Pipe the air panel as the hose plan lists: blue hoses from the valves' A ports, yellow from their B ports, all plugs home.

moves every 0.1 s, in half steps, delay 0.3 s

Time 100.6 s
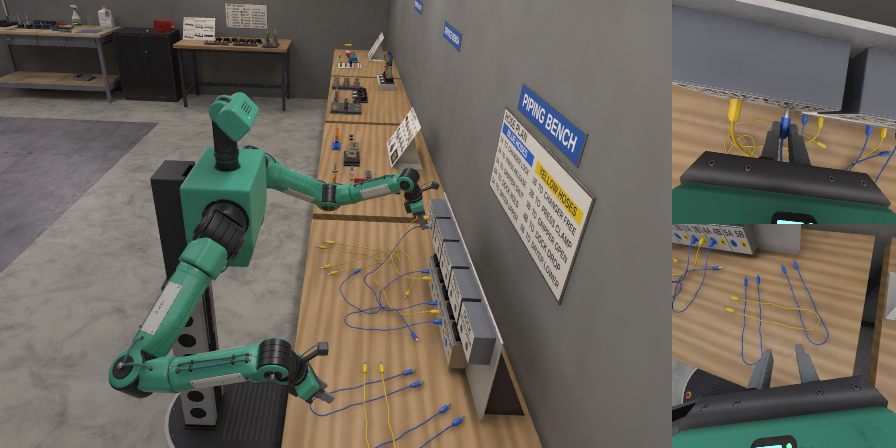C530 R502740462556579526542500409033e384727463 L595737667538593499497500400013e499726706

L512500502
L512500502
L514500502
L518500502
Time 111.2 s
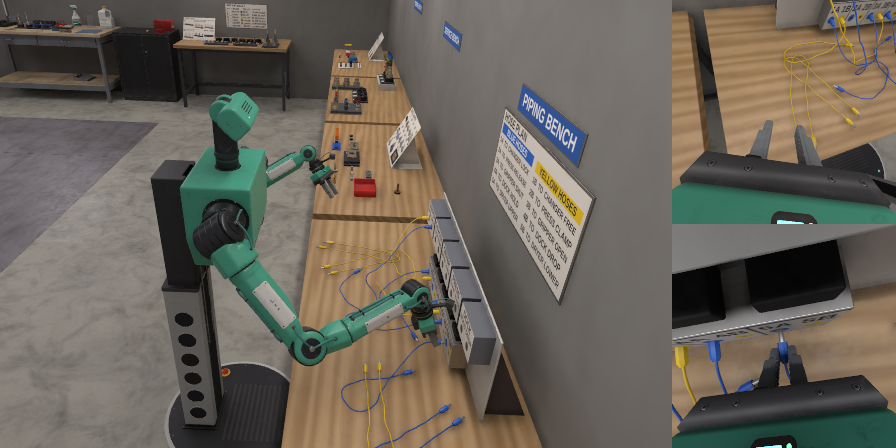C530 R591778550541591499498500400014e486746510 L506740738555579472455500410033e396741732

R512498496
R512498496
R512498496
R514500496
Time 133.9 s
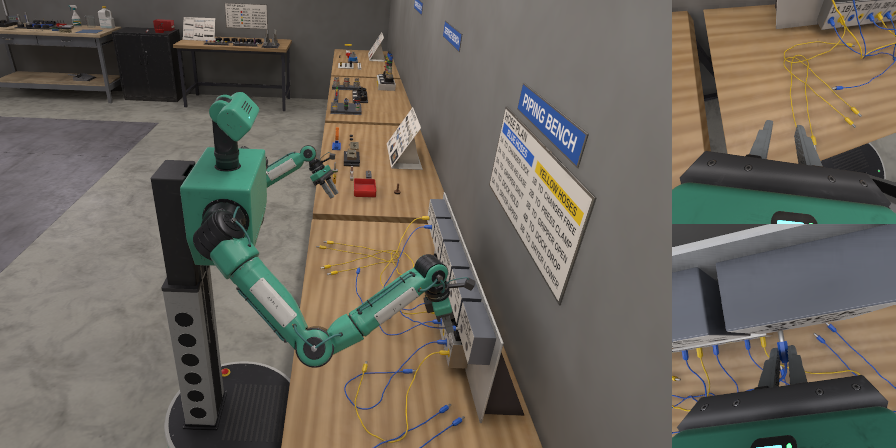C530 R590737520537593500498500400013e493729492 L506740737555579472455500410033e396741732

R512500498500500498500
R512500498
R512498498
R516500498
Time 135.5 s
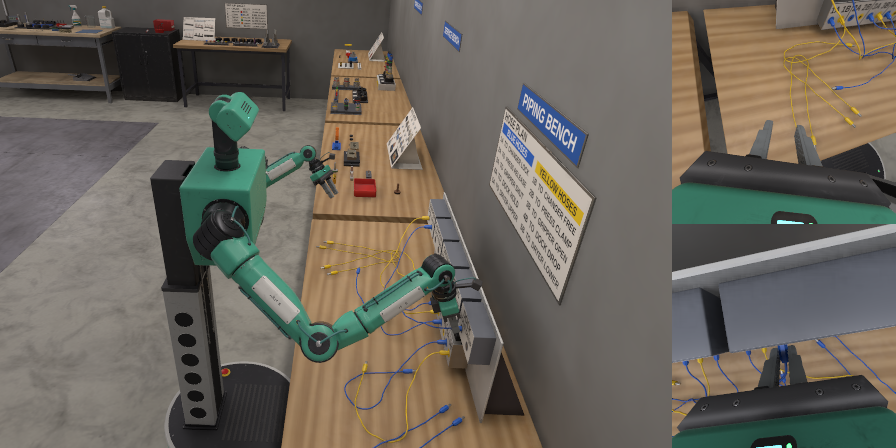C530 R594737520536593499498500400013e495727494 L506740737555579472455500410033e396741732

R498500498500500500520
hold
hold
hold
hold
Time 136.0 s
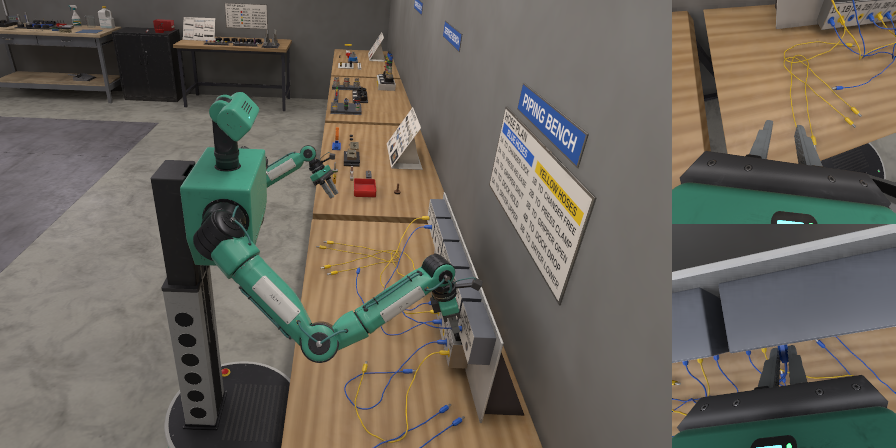C530 R594737520536593499498500400025e495727494 L506740737555579472455500410033e396741732

R488490500500500498500 L496500496500506500500
R474482500500500496500 L496504492500514500500
R452472499 L494508486502524502500
R434464495 L492510482502532502500
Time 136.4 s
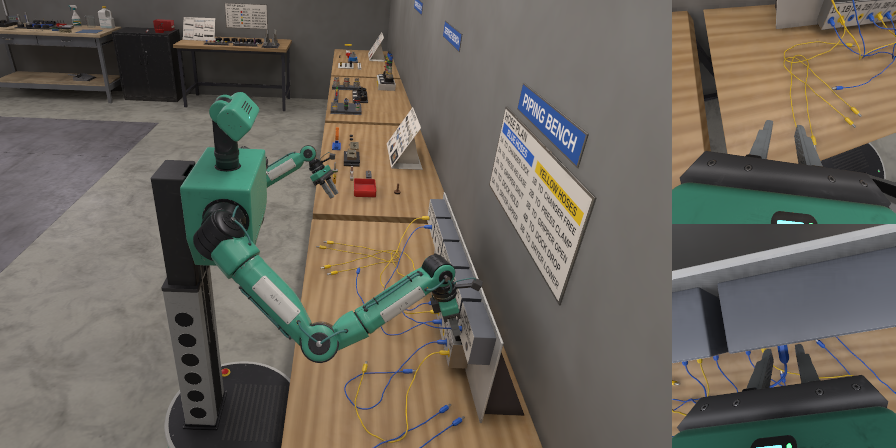C530 R593736520537593499498500400033e495727493 L506740737554579471453500412033e396741732

R416468479502496498500 L490514478502542502500
R401484458502490494500 L488518476502550502500
R395500438500486492500 L488520472504554502500
R393510426500484492500 L486520472504556502500
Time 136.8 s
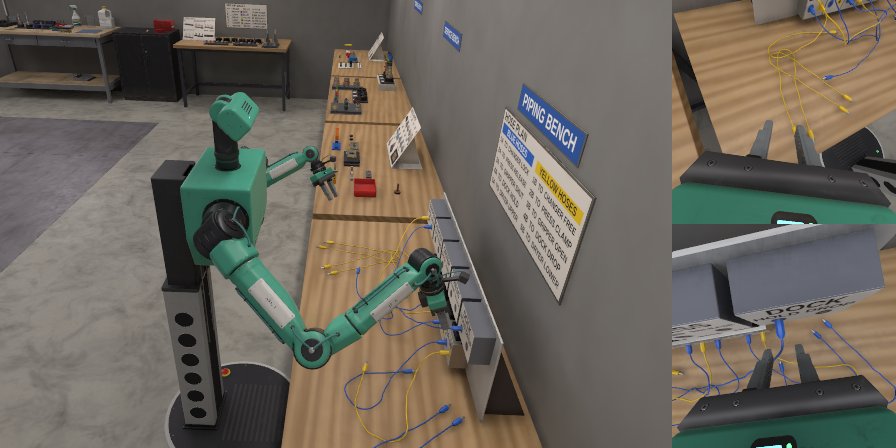C530 R581730519538592499499500400033e488730487 L505743734546580461435500424033e397738735

R395514422502482492500 L486520474504558502500
R395514422502482490500 L486520474504558502500
R397514424502484490500 L488520476506556502500e525448542
R399516428502484492500e355496450 L486520478506554502500e523438546
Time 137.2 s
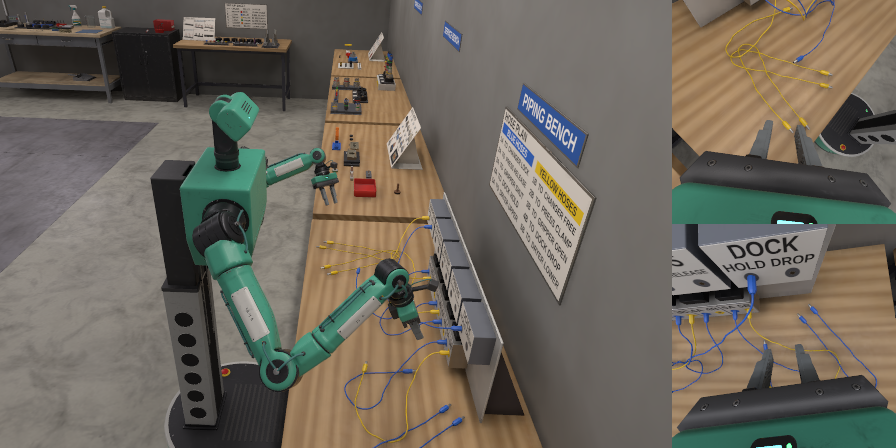C530 R559731504544590505510500400033e465734470 L502748729525582448410500457033e402733741

R399516432502484492500e357500470 L486520480504554500500e529448538
R401516432502484490500e362508490 L488522482504554500500e535458531
R401514430502484490500e368518512 L488520482504554500500e537436537
R401516428502484492500e381528532 L488520482504554498500e539434535
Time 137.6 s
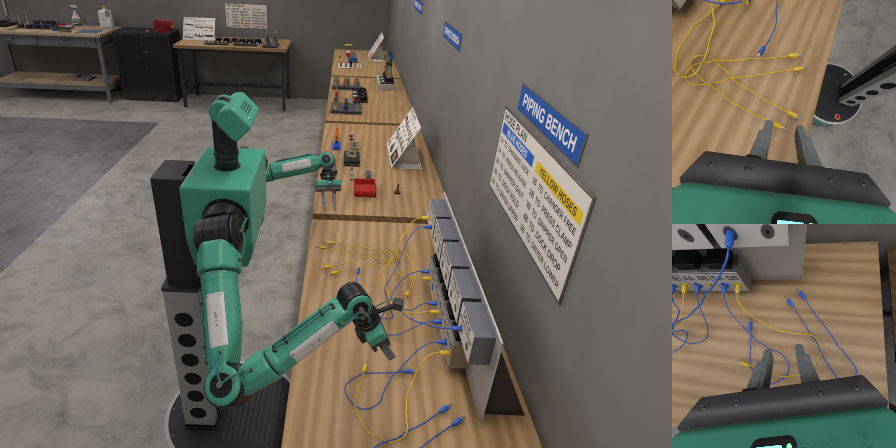C530 R538735489550586512522501402033e434734459 L499752724502584445400500497033e407722749

R403516430502484492500 L486522482506556498500
R411514436502486492500 L488522482504556498500
R423512443502488494500 L490520484504558498500
R437510455502490496500 L490520486504556496500
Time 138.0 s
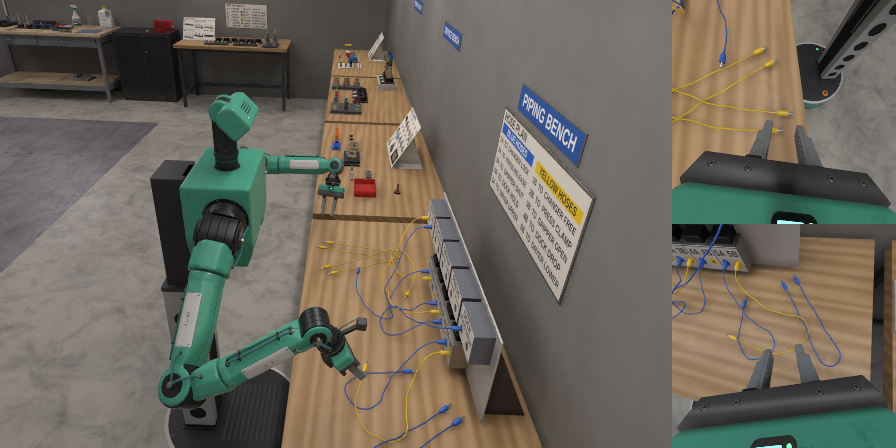C530 R518738474554582519534500406033e407739464 L497757720481585452407500537033e415711756

R451508465502492496500 L490522484504556496500e544468511
R464506475 L490522484504556496500e542488503
R476504484500498500500 L492522486504556496500e538504497
R488500492500498500500 L492524484502556496500e534514493
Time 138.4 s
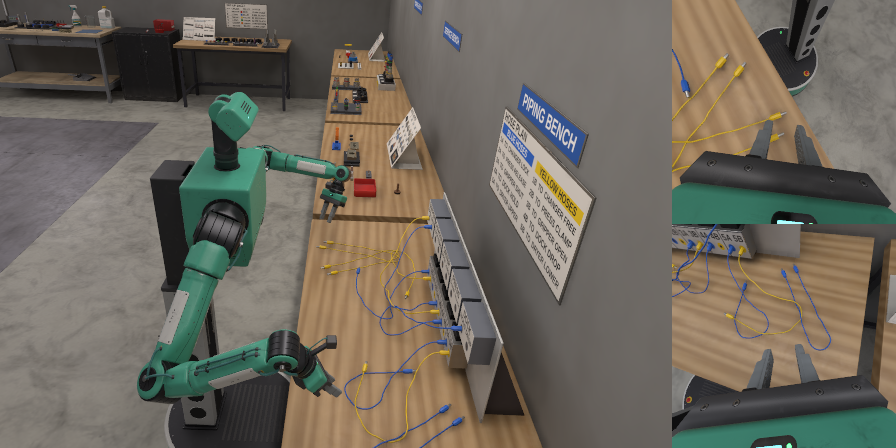C530 R504740464556579525541500409033e395742470 L495762716465587466431500572033e425704759

L494522486502556494500e532512493
L494520486500556494500e530510493
L494520486500554496500e530508493
L496518488500548496500e526502496
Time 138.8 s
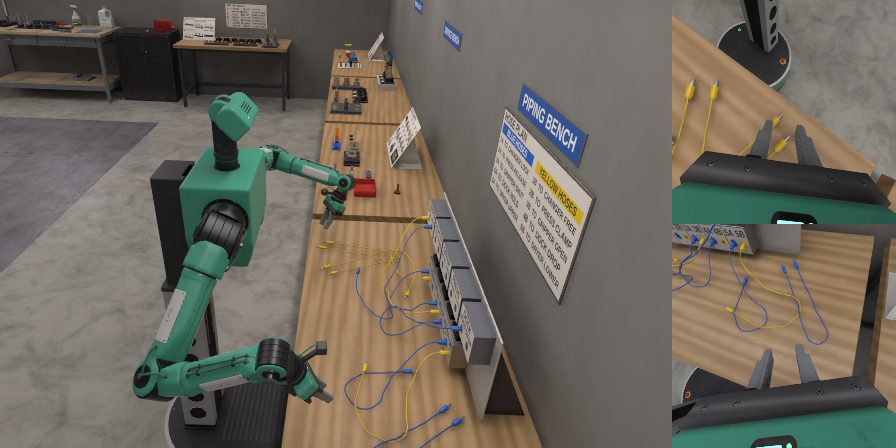C530 R501740462556579526542500409033e393742472 L494767714457589484466500594033e433706758

L496518488500542496500e518508496
L496518492500534496500
L496520494500526496500
L498524494500518498500
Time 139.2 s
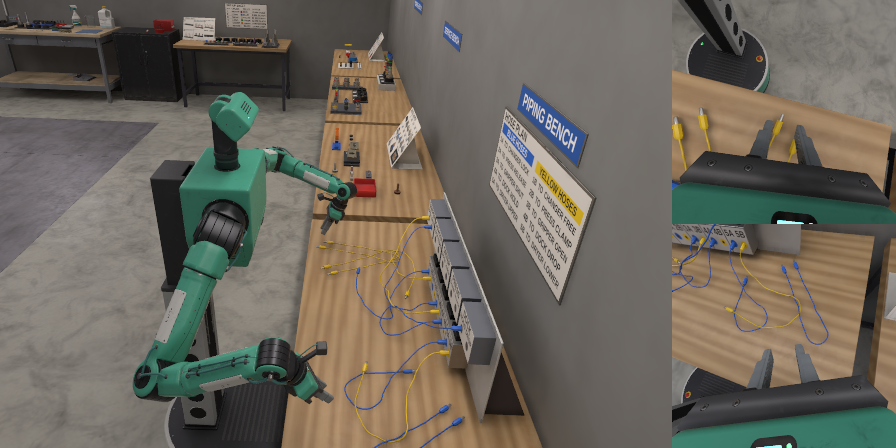C530 R501740462556579526542500409033e393742471 L493772711457590502505501600033e438707757

L498522496500510500500
L498510498500504500500
hold
hold
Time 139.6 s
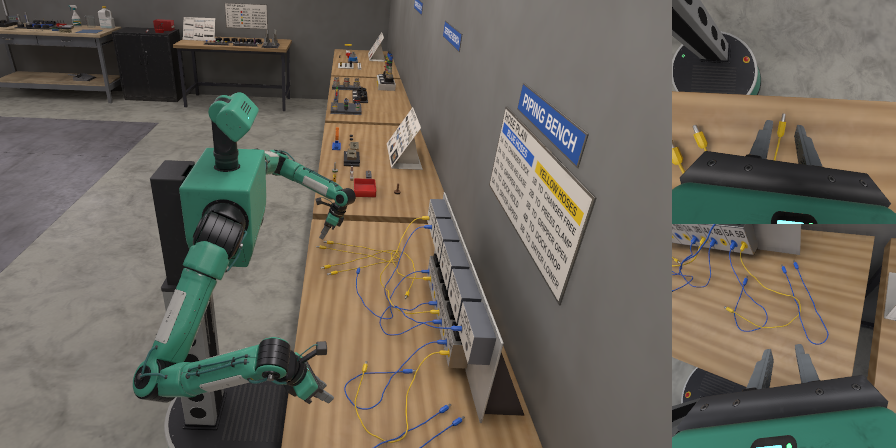C530 R501740462556579526542500409033e393742471 L493777710458591507516500599033e439711755

hold
hold
hold
R498500502 L498500502
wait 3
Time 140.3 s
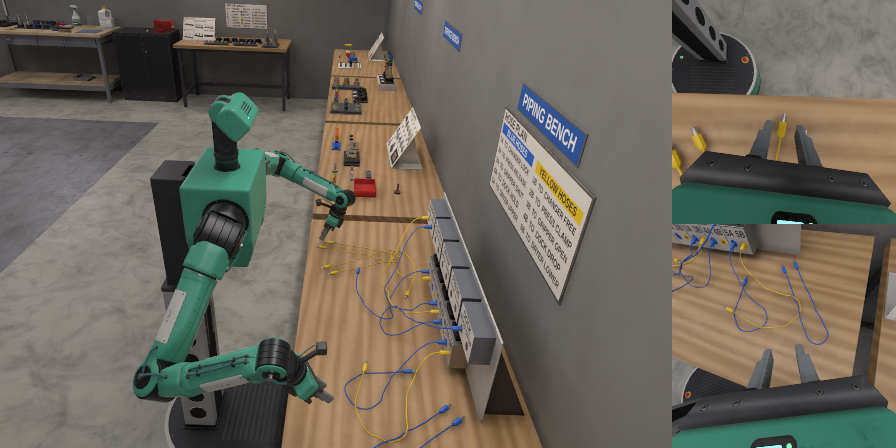C530 R501740462556579526542500409033e393742471 L493777710458591507517500599033e439711756

L500510500
L502524500
L504538500
L506544500
L504542500
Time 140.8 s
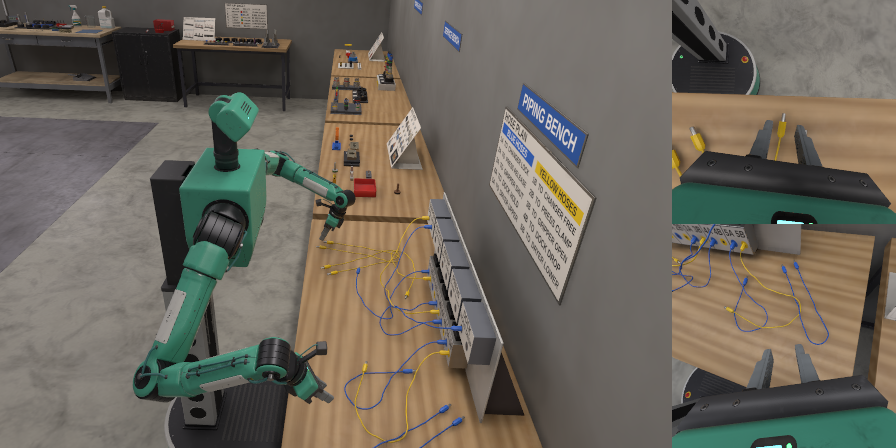C530 R501740462556579526542500409033e393742472 L493779710458591507517500599033e439712755

L502536500
L500528500
L500520500500502498500
L498510500
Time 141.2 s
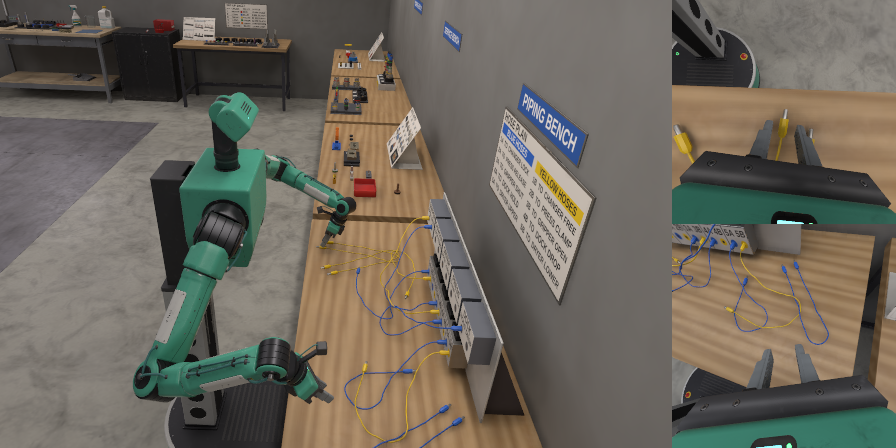C530 R501740462556579526542500409033e393742471 L494788710458590507517501599033e440717753

hold
L498502500
hold
L498502500500500500467
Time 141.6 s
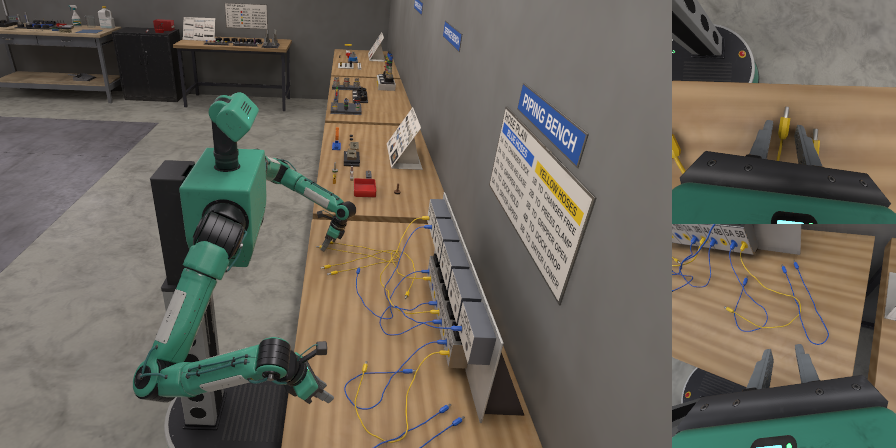C530 R501740462556579526542500409033e393742472 L495791710459591507518500598033e440718752

hold
hold
hold
L498498502
L500484502
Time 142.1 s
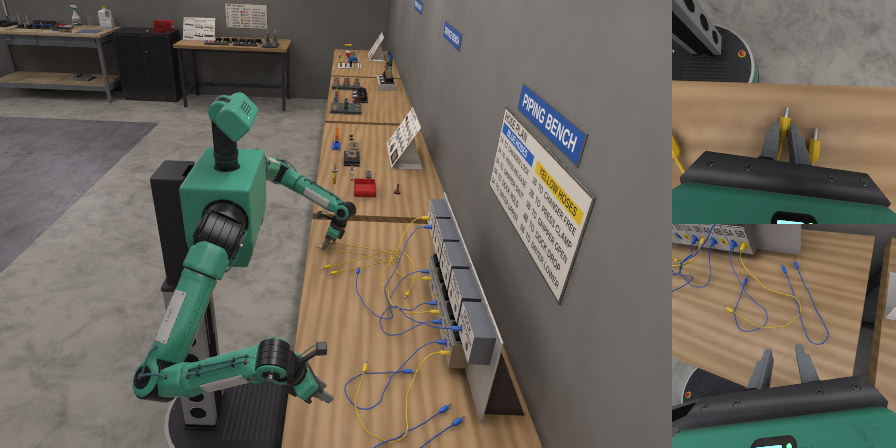C530 R501740462556579526542500409033e393742472 L495791710459591507518500598013e440719752

L504466500
R498498500 L508440496500498500500e514468512
L514424488500494500500e522462512
L527430464502478500500e538480499
